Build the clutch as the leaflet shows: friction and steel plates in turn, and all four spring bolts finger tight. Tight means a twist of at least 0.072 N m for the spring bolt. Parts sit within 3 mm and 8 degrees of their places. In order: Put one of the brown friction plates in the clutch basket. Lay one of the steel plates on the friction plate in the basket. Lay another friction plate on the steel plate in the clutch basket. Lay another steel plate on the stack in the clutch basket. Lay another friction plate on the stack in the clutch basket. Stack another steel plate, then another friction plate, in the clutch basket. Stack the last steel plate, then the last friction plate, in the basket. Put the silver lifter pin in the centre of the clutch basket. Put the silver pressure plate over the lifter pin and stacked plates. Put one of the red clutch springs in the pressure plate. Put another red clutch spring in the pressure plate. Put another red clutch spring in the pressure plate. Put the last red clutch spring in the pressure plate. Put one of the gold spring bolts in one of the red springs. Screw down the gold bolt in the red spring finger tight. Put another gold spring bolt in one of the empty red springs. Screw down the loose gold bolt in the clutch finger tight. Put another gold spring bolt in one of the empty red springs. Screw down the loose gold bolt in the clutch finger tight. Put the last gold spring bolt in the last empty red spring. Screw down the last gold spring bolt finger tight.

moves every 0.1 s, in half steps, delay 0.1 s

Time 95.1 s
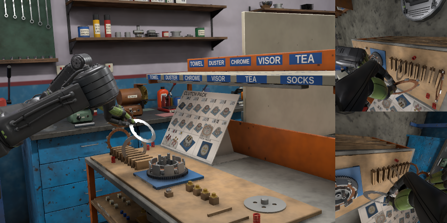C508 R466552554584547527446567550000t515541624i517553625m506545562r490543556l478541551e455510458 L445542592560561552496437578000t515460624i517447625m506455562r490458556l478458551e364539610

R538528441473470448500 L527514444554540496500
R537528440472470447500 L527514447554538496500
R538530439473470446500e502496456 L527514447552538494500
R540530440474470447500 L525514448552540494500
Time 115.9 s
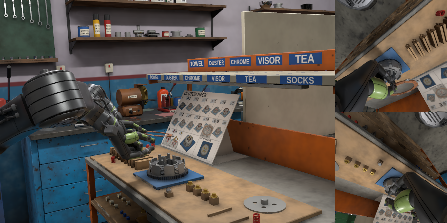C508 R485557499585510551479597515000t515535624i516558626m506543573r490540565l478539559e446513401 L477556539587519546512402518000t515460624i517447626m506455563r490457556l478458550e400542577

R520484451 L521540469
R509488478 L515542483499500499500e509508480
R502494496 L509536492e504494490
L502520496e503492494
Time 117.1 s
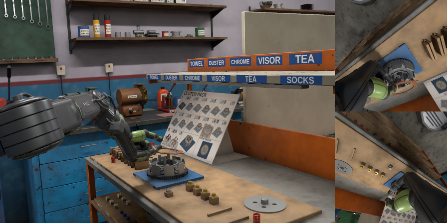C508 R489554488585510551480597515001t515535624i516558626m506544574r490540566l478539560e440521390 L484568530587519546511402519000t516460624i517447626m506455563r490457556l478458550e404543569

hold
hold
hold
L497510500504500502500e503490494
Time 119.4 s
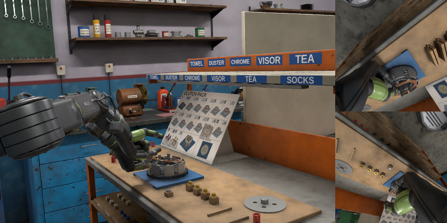C508 R489554488585510551479597515013t515527625i515567626m506544574r490540566l478539560e440521390 L480575528587518547512402514000t516465624i517447626m506455563r490457556l478458550e404543569

R486506508521528516500 L468454489497496500500t500499500i499492500m500500501r500500501l500500501e500458497
R480508511529540522500 L466442513489484497500t499500500m500501505r500502504l500502504e491448514
R478510512535548525500 L465442542478472494500i500497499r500501503l501503504
R478510515538552525500 L471460571468460489500m500501507r500502506l501501503
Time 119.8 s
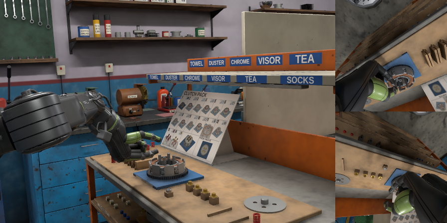C508 R487556488594515531473589537013t515527625i515567626m506544574r490540566l478539560e442520393 L473565528583519552509403521002t515465624i516441626m506456566r490458558l478460553e403535570

R478512515538552528500 L479482591462452486500m500499504r500500504l500500502
R480512514539552529500 L482490600459448486500m500499503r500500504l500500502
R483510511540552528500e515488530 L482490600459446486500m500500502r500500502
R481508509539552526500 L484490599461448485500m500500502r500500502l501500502
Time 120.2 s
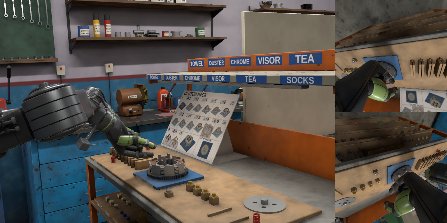C508 R483560490594534496480564574013t515527625i515567626m506544574r490540566l478539560e448516403 L468561552559533573484416552002t515465624i516440626m506456572r490459564l478460556e394538586

R481508509538552528500 L482490600461448485500r500500502
R483510511538552528500 L482490603461448485500m500500502l500500502
R484510510538552528500 L482488603461448485500r500501501l500500502
R486510508538552528500 L483488604459448486500m500501501
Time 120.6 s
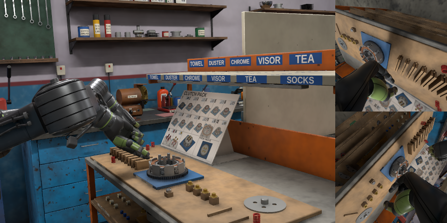C508 R479563491581554476499542591013t515527625i515567626m506544574r490540566l478539560e450516407 L464560572536550579456435562002t515465624i516440626m506456574r490459566l478460558e386542595

R486510508539552526500e507502513 L483488604459448486500
R484510507539550526500e504502507 L482488606461448485500
R484510504538552528500 L481488607461448485500
R487510504538552528500 L481488607459448486500
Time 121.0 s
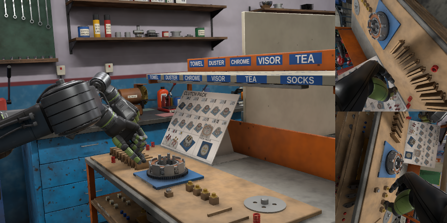C508 R475567493551580468535515593013t515527625i515567626m506544574r490540566l478539560e452517410 L459559599510574567423463552002t515465624i516441626m507456574r490460566l478460559e374546604

R489510503538552528500 L483490607461450485500
R487512501538552528500 L483488607462450486500
R487512501539552526500 L479488608462448486500
R487512501539550526500 L479490608461448485500
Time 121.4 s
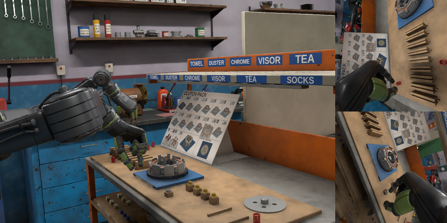C508 R471571494521596479567501574013t515527625i515567626m506544574r490540566l478539560e453521409 L454558622497591542405485526002t515465624i516441626m507456574r490460566l478460559e368546608

R487512498536548526500e496516484 L483496607461448485500
R487510498529540522500e495506489 L491506603462450486500
R490508498521530516500e497508491 L496514595465454486500
R496502498511516509500 L502520575472462488500
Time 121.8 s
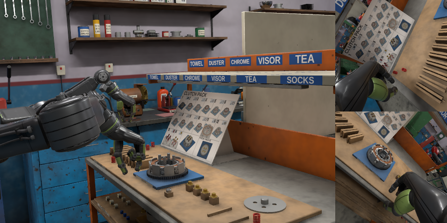C508 R468574495501600498587500550013t515527625i515567626m506544574r490540566l478539560e452524406 L452560644497599510400498490002t515465624i516441626m507456574r490460566l478460559e369543608

R499500499 L504518554480470491500
L502510528490484496500
R499498499500500500500 L501500507499496499500
hold
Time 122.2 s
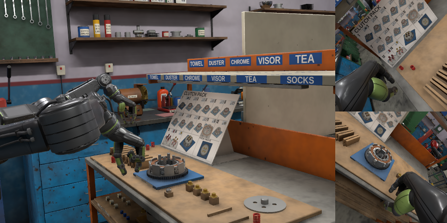C508 R468574495500600500588500548013t515527625i515567626m506544574r490540566l478539560e452525405 L453563651500600499403500477002t515465624i516441626m507456574r490460566l478460559e372540606

hold
hold
hold
L499498496
R499500496
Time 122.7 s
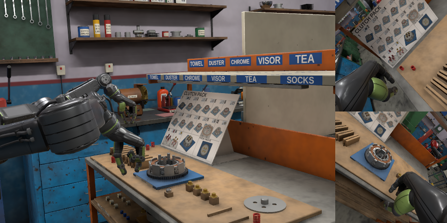C508 R468574495500600500588500548013t515527625i515567626m506544574r490540566l478539560e452524405 L453563651500600500403500477002t515465624i516441626m507456574r490460566l478460559e372540606

L499498496
hold
L497498497
hold
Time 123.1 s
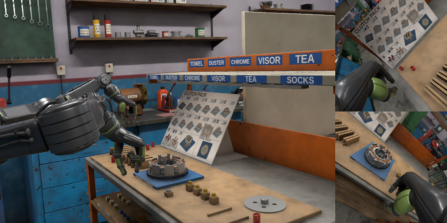C508 R468574494500600500588500548013t515527625i515567626m506544574r490540566l478539560e452525405 L453563651500600500403500477002t515465624i516441626m507456574r490460566l478460559e372541606

B504498500
B514492500
B527485501
B537480501
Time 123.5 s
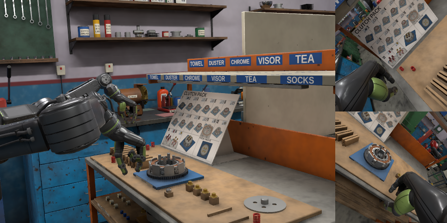C508 R470573494500600500588500548013t515527625i515567626m506544574r490540566l478539560e455525405 L454563651501600500403501477002t515465624i516441626m507456574r490460566l478460559e375541606

B542478501
B540479501
B532483501
B518490500
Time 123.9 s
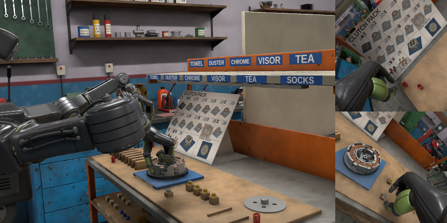C508 R492575495499600500588501548013t515527625i515567626m506544574r490540566l478539560e475525406 L476564651499600500403499477002t515465624i516441626m507456574r490460566l478460559e394541606

hold
hold
hold
hold
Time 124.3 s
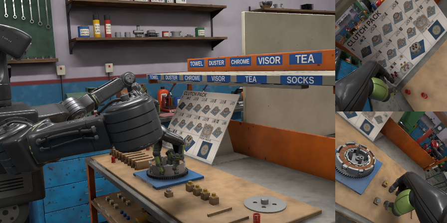C508 R495573495500600500587500548013t515527625i515567626m506544574r490540566l478539560e479525405 L479562651500600500403500476002t515465624i516441626m507456574r490460566l478460559e398541607

hold
hold
hold
hold
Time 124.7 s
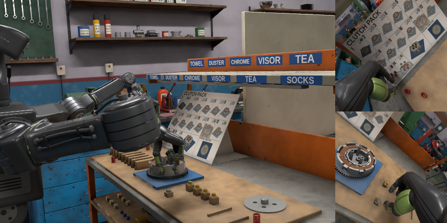C508 R496574495499600500587501548013t515527625i515567626m506544574r490540566l478539560e480525406 L480564651500600500403500477002t515465624i516441626m507456574r490460566l478460559e399541606

hold
hold
hold
R499500499
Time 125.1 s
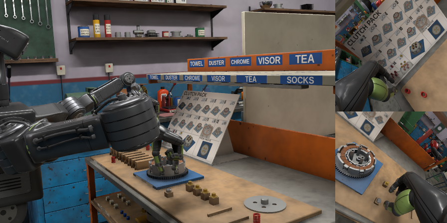C508 R496574495500600500588500548013t515527625i515567626m506544574r490540566l478539560e480525406 L480563651500600500403500477002t515465624i516441626m507456574r490460566l478460559e399541606

R499500499e501492501 L497498497e499496501
Re504486502 L497498497e496494501
Re504484502 Le496492501
Re504482502 Le494490503
